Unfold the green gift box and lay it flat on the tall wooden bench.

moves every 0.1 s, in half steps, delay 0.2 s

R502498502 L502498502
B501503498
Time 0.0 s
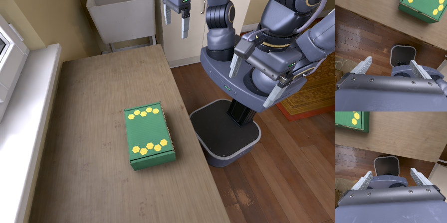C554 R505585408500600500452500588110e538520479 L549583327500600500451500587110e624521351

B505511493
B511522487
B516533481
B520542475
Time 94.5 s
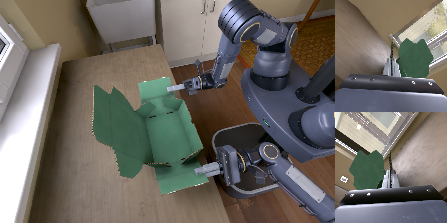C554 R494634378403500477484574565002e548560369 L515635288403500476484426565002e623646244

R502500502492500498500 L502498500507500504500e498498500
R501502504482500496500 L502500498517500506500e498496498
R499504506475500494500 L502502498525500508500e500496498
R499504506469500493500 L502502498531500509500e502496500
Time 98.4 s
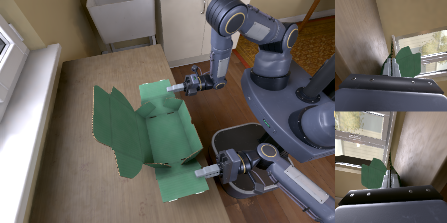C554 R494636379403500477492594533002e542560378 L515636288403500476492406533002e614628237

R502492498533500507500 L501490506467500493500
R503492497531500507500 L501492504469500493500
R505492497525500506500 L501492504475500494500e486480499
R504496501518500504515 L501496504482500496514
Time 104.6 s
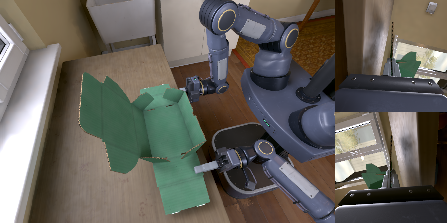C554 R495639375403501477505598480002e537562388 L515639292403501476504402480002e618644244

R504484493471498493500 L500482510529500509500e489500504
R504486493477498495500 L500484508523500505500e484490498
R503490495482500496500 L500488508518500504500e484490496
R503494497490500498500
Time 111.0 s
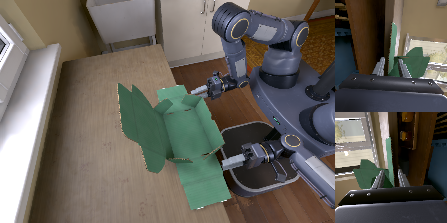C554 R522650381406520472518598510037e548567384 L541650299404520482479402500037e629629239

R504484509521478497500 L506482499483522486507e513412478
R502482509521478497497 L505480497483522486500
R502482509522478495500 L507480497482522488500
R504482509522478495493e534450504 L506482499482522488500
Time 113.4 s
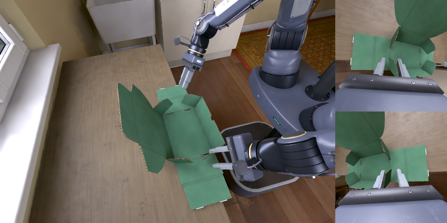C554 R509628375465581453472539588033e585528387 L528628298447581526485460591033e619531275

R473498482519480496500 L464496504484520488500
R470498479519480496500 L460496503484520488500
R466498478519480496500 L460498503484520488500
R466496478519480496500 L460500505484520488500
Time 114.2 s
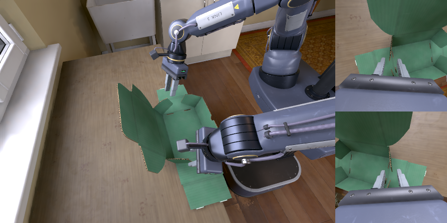C554 R495628366482594471448516584033e577542372 L510628299470594518508484598033e598538283

R504496501
hold
hold
hold
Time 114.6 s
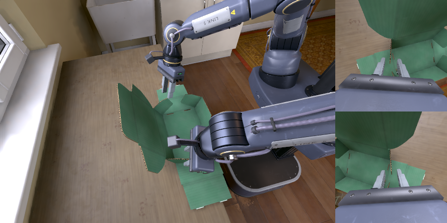C554 R494628365482594472446515583033e576543371 L509628299471594517509485598033e597538283

R498508498500500500503 L499508504500500500503
R497518493500500498496 L497518505500500500496
R496524491 L495524505498500498500
R496528489500502498496 L493528505498500498496
R496528491502502498496 L492528506500500498500
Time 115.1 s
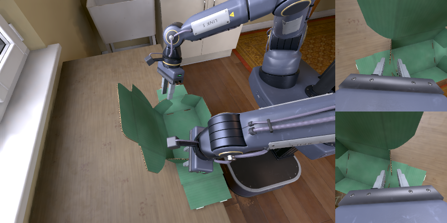C554 R493631364483595472446515583036e574545370 L509631300472594517509485598036e594540284

R496526491502502498496 L493530505500498498500
R497522493500502498496 L495524505500498498496
R497518493 L495520505500500498500
R499510496 L498510502500500500496
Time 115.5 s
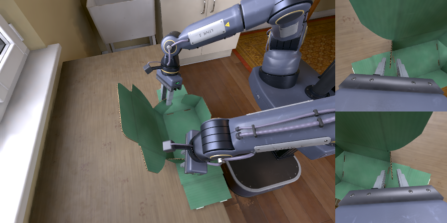C554 R492637361484595473448515584032e572549368 L507637300474595517508485599032e590543284

R502502500500500500497 L502502500500500500496
R503498503
L502498502500500500496
hold
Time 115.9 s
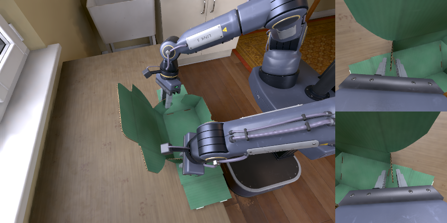C554 R492639361485595474448515584027e571550367 L506639301474595517508485598025e589544284

R502500500500500500496 L502498502500500500496
L502498500
R502498500500500500496
L502498500500500500496
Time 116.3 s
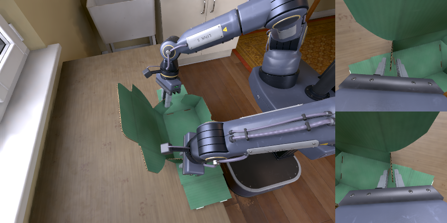C554 R492639361485595474448515584018e571550367 L506639301474595517508484598028e589544284

R502498502500500500496 L502498502500500500496
hold
R502498502500500500497
L502498500500500500496
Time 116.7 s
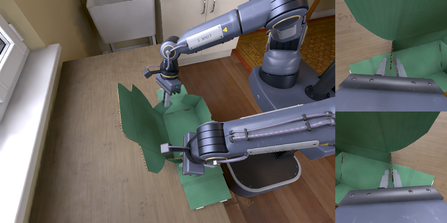C554 R492639361485595474448515584010e571550367 L506639301474595517508484598020e589544284

R502498500500500500497
L502498500500500500496
hold
L502498500498500500497
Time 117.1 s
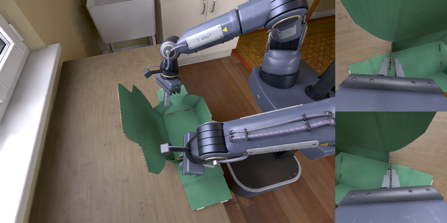C554 R492639361485595474448515584002e571550367 L506639301475595517508484598012e589544284

hold
R502498500500500500505 L502500502500500502497
hold
R502498500 L502498502500500500497
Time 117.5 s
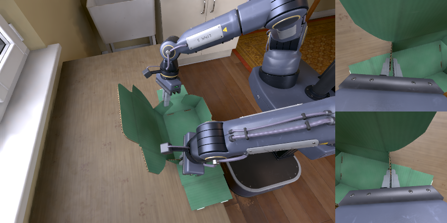C554 R492639361485595474448515584002e571550367 L506639301475595516508485599003e589544284

hold
hold
L501498504500502500505
hold
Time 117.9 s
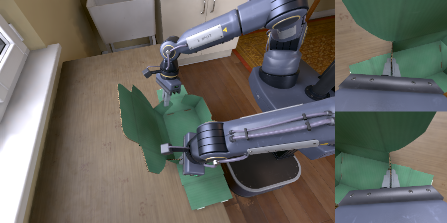C554 R492639361485595474449515585002e571550367 L506639301475595517507485599002e589544284

hold
hold
hold
hold
hold
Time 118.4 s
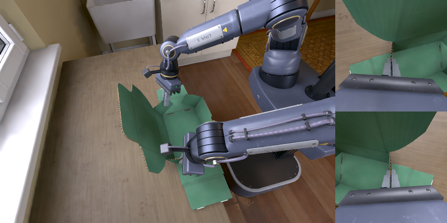C554 R492639361485595474449515585002e571550367 L506639301475595517507485599002e589544284

R502500502496492501500 L504500501502508502500
R501500504493486503500 L504500499505514505500
R503500507489478504500 L505500495508522508500
R504500509487474505500 L507500495508526510500
R504502511485472505500 L507502495510528510500
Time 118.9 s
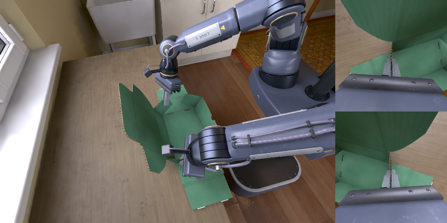C554 R491639362486594468441518579002e569549371 L506640300473594523517481597002e590546280

R504502509487470503500 L505502495510530508500
R502502509487470503500 L505502495510530508500
R502502509487470505500 L505502495508530510500
R502502509487468505505 L505502495508532510500
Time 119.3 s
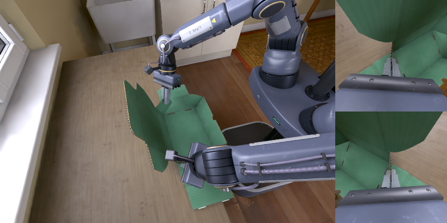C554 R492640364492589456425524562002e563548380 L507640298473589536538476589002e593551270

R501502506489470504500 L505502495508530510500
R501502504491470504500 L505502497506530508500
R503502505488468506500 L505502497506532510500
R503502505488468506500 L504504499506532510500
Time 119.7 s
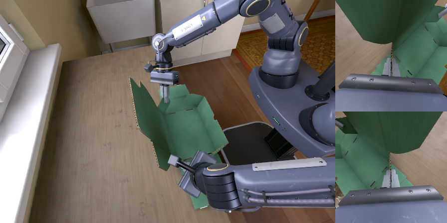C554 R491641366500585447413526542002e558550387 L508641296476584548559474577002e593558263

R501502504491468504500 L502504498506532508500
R501502504491468504500 L502504500505532507500
R502504502493468505500 L500502500504532509500
R502504502492468506500 L502502502504532509500
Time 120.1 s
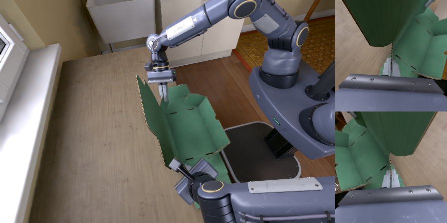C554 R491641367510580441405525518002e552554392 L508642295482580558576474560002e592566259

R500504500492468506500 L500502502502532509500
R500504498493468505500 L500502502503532507500
R502502498495468505500 L501502504503532507500
R502502498495468505500 L501502506503532507500
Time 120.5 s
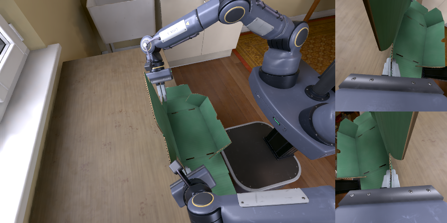C554 R490642368521576439403522494002e547560396 L508642294491576564589478539002e588573259

R500502498495468505500 L501502506502532509500
R501502496495468505500 L499502506502532509500
R501502496494468507500 L499502506503532507500
R501502494494468507500 L496502507501532506500
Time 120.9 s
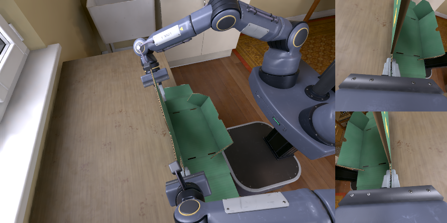C554 R490642368532574441406517470002e543568398 L508642294501574567597483517002e583580261

R501502494495468505500 L498502510501532506500
R501500494497468505500 L498500510500532508500
R502500492497470505500 L498502510500530508500
R504500493497476505500 L498502508499524506500
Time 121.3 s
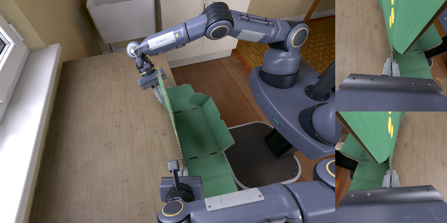C554 R489642368543573447416511447002e540577399 L507642294513573567599489492002e575587268

R503502495499484504500 L500502508497518503500
R503500495500492502500 L503500507498508502500
R505500497 L503502507498502500500
hold
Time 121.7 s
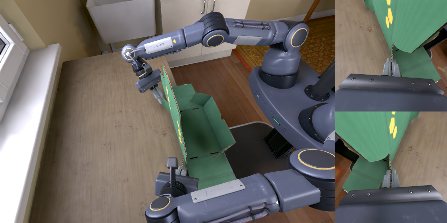C554 R489643367548573452423508436002e538582399 L506642294520573565597492479002e571591274

hold
R503500497503508497500 L503500505497494495500
R502502498504514491500 L503502505498486489500
R504502499507522485500 L503502505497480485500
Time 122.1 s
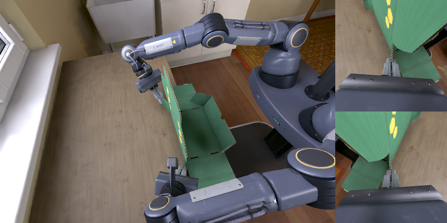C554 R489643367548573451423509437002e538582399 L506643294520573566597491480002e570591274

R506502499508526483500 L505502503498474481500
R508500500510528482500 L505502503497472479500
R508500500513528480500 L505500503497472477500
R506500499513528480500 L505500505495472476500
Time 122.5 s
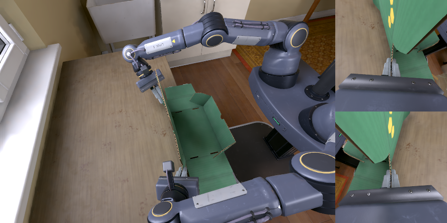C554 R489643368547570447415521452002e538582400 L507643294518570569598478497002e572591271

R507500497514526483500 L505500505495474478500
R507500497511520486500 L505500505496480483500
R505500495508516490517 L505500507495484487517
R503500497506510493500 L502498509496492491500
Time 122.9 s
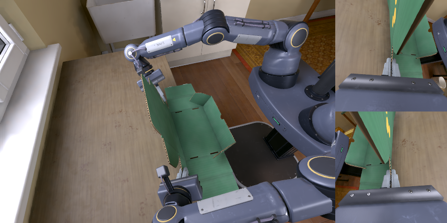C554 R490643368546569445411536470002e539580400 L508643294516569571592464514002e574589269

hold
hold
L504500499
hold
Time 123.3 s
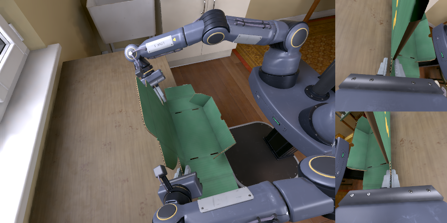C554 R490643368546569444411539475014e539580399 L507643295516569570590461518019e574589269

hold
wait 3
L503498503
hold
hold
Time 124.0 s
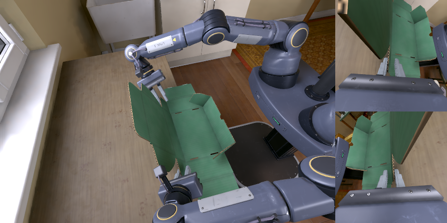C554 R490643368546569445411539475019e539580399 L508643294516569570590461518019e574589269

hold
R492488510500500500505 L495490487500500500505
R479480520500500500503 L490480473500500500503
R478478524 L492478472
